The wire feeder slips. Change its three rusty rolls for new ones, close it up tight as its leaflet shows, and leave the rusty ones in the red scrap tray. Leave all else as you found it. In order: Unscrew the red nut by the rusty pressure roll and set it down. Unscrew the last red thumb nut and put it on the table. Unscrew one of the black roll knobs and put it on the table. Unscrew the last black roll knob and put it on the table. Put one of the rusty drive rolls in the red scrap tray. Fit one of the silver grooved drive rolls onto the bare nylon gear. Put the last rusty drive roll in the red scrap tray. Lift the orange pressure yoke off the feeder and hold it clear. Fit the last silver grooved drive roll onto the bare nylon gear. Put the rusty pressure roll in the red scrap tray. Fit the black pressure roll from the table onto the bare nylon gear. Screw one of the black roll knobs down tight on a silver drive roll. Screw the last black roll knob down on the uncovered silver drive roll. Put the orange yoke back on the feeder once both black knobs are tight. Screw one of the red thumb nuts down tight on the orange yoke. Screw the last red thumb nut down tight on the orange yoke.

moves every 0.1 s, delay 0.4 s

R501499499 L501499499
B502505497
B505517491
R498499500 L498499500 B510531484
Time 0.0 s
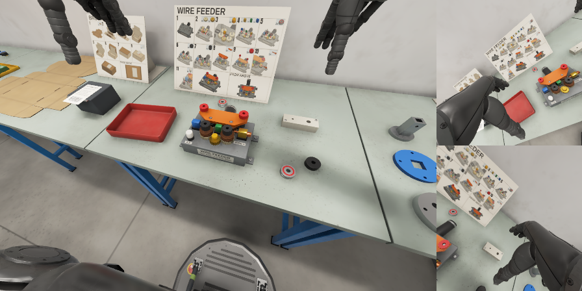C552 R551532330500600500527500596096t515488623i521606624m504606625r487607622l472604602e602515262 L451519321500600500473500404096t515512623i521394624m504394625r487393622l472396602e384493252 E515543

B513540480
B513540480
B509531484
B504515492
hold
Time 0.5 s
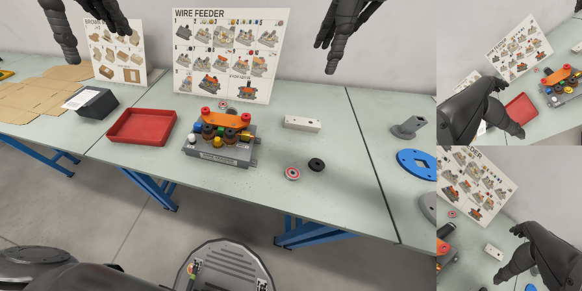C552 R550532330499600500527500596096t515488623i521606624m504606625r487607622l472604602e602515263 L450518321499600500473500404096t515512623i521394624m504394625r487393622l472396602e384493251 E515543

L508496493
hold
hold
hold
hold
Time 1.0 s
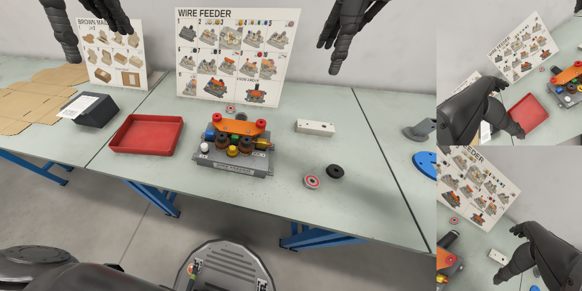C552 R552532329500600500527500596096t515488623i521606624m504606625r487607622l472604602e604515261 L452518320500600500473500404096t515512623i521394624m504394625r487393622l472396602e385492252 E515543

hold
hold
E496496
R500499499 L500499499 E485483
E473470
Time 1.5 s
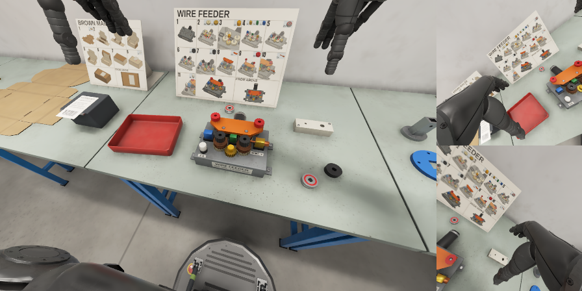C552 R550532330500600500527500596096t515488623i521606624m504606625r487607622l472604602e603515262 L451519321500600500473500404096t515512623i521394624m504394625r487393622l472396602e384493252 E515543

E472469
hold
hold
hold
hold
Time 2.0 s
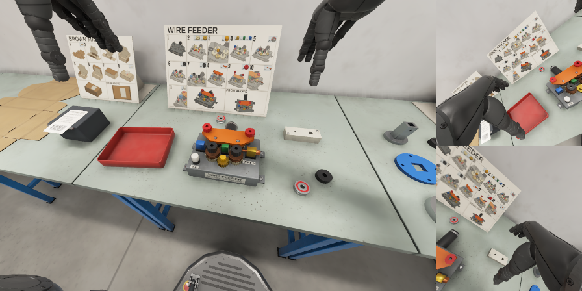C548 R543534332500600500520500598096t515488623i521606624m504606625r487607622l472604602e600516268 L445520316500600500480500402096t515512623i521394624m504394625r487393622l472396602e382495244 E511538

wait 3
Lm500501500
Li498500500m500515500r500508501l500501501
Li496500500m500547485r500538496l502520507
Li495500500m501555465r502563471l505552498
Lm502543453r502554450l507563471
Li498500500m502518464r502528451l505542452
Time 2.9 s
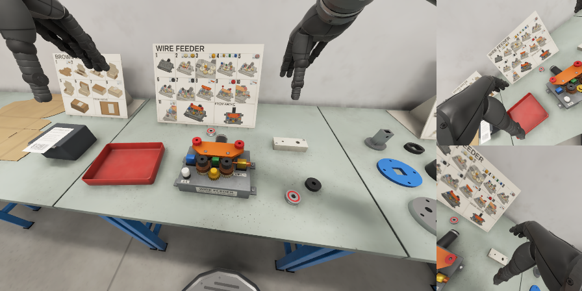C545 R539535333500600500516500599096t515488623i521606624m504606625r487607622l472604602e598517272 L441521313500600500484500401096t515512623i521394624m504395625r487393622l472396602e381496238 E508535

Lr501505472
Lm501501494l500500482
Lr500499497
L500499499r500500499l501500498
L497499499500500499500r500500499
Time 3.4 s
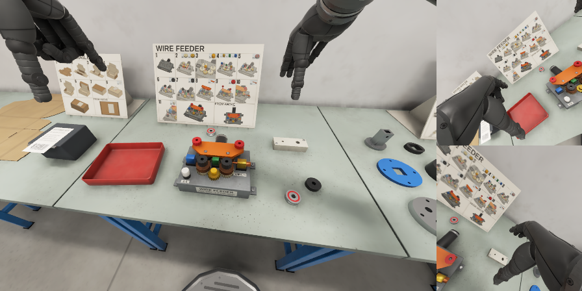C545 R539535333500600500516500599096t515488623i521606624m504606625r487607622l472604602e598517272 L441521313500600500484500401072t515512623i516396624m506456578r489460572l479462570e381496238 E508535

L492499499501499498500
L486499499501498496500e491510494
L480499500501498495500e488514492
L475500500502497493500e484520491
L471503501502497492500e481526491
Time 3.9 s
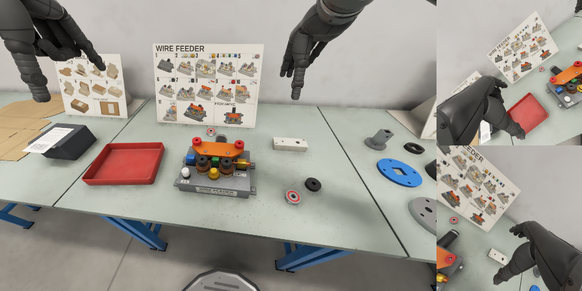C545 R539535333500600500516500599096t515488623i521606624m504606625r487607622l472604602e598517272 L440521313501600500484500401072t515512623i516395624m507456574r490460566l479461560e381496238 E508535

L468507501502498491500e479531492
L468511502501499489500e478537494
L471515504501500488500e478541498
L475520506501502488500e480545503
L481524509501504488500e482548508
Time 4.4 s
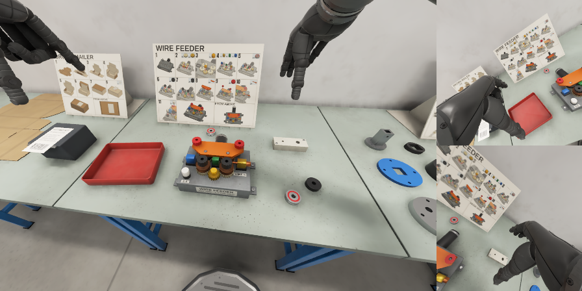C545 R539534333500600500516500599096t515488623i521606624m504606625r487607622l472604602e598517272 L428522315513599503489504401072t515512623i516395624m507456574r490460566l479461560e374505234 E508535

L490527511500506488500e485550515
L501529515500509488500
L513530517500512489500e494549531
L525528520501515491500e500545538
L537525520502517494500e505540545
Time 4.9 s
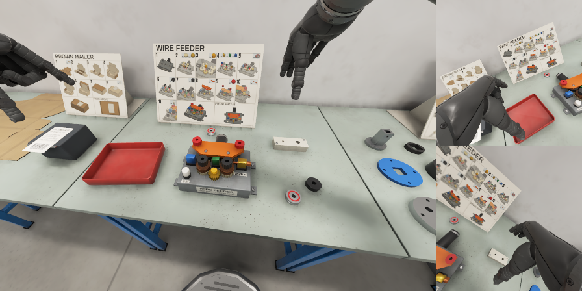C545 R539534333500600500516500599096t515488623i521606624m504606625r487607622l472604602e598517272 L416532318534594503487508401072t515512623i516395624m507456574r490460566l479461560e363527234 E508535

L548521519502519496500e511532549
L558515516504520498500e517523552
L564510513505522500500e522514554
L568507508505522503500e527505555
L569503503506522506500e530496552
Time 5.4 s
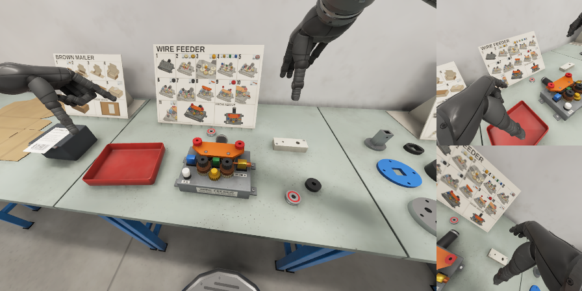C545 R539535334500600500516500599096t515488623i521606624m504606625r487607622l472604602e598517272 L428547328548587493465512407072t515512623i516395624m507456574r490460566l479461560e362551251 E508535

L570502497508522508500e532489548
L566500493509521509500e532484542
L561501490509519510500e534479538
L554501488509517511500e532475531
L548501487510515512500e532472526
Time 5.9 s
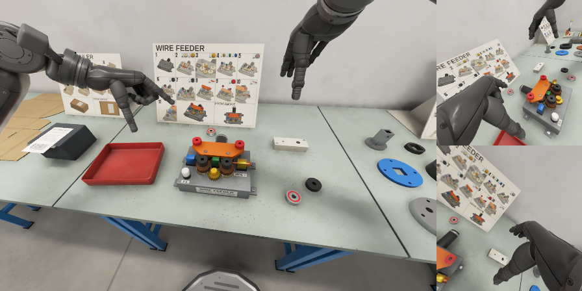C545 R539535333500600500516500599096t515488623i521606624m504606625r487607622l472604602e598517271 L460551331539590483431516429072t515512623i516395624m507456574r490460566l479461560e374557278 E508535

L540502487509513511500e529473520
L534502488508512510500e527475516
L527503490507509509500e524477512
L521502492507507508500e519483509
L515502494505505506500e515486506
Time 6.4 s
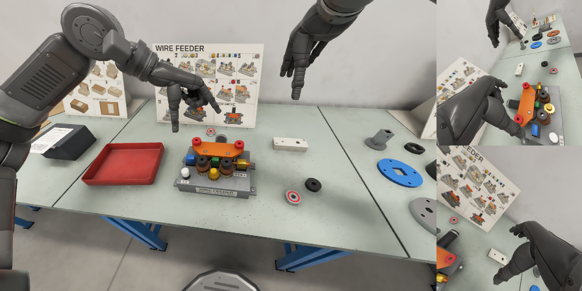C545 R539535333500600500516500599096t515488623i521606624m504606625r487607622l472604602e598517271 L487553326516598489411510456072t515512623i516395624m507456574r490460566l479461560e391545296 E508535

L509500495504504504500e510489503
L504500497502502502500
L501499498
hold
hold
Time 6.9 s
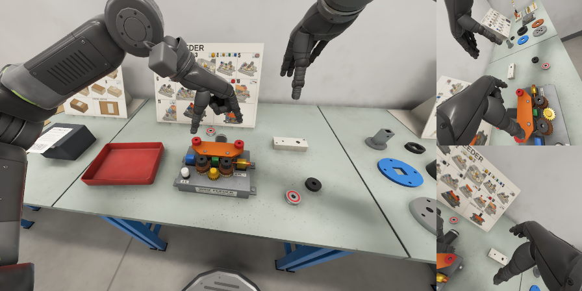C545 R539534333500600500516500599096t515488623i521606624m504606625r487607622l472604602e597517271 L497554322501600499405501470072t515512623i516395624m507456574r490460566l479461560e402534301 E508535

hold
hold
L500498498
hold
L500498498
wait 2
R511504497t500501501i500499501m500498500r500498500l500499501 L506500500500505500500t500498500i500501500
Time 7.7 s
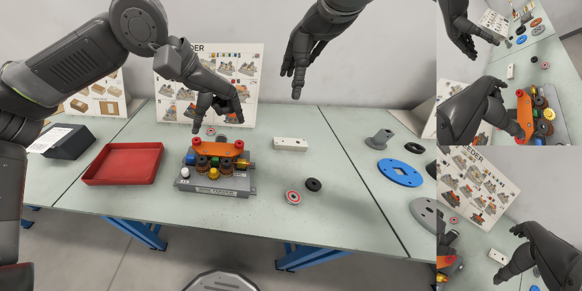C545 R539534333500600500516500599096t515488623i521606624m504606625r487607622l472604602e597517271 L498554322500600500404500471072t515512623i516395624m507456574r490460566l479461560e403533302 E508535

R524509496500500501500t500507501i500493501m500493500r500493500l500495503 L514503502500510500500t500493502i500507502
R539514494501499503500t500511501i500488501m500488500r500488500l500492504 L528516504500515500500t500488501i500511501
R547517493501499504500t500515501i500486501m500488500r500488500l500492504 L536529505501517500500t500485501i500515501
R552520492501499504500t500513500i500488500m500488500r500488500l501492504 L531533504500515500500i500512500
R552519492501499503500t500511500i500490500m500488500r500489500l501493503 L519525502500510500500t500490500i500512500
R550518492501499503500t500514500m500495500r500493500l501492502 L507513500501505500500t500489500i500512500
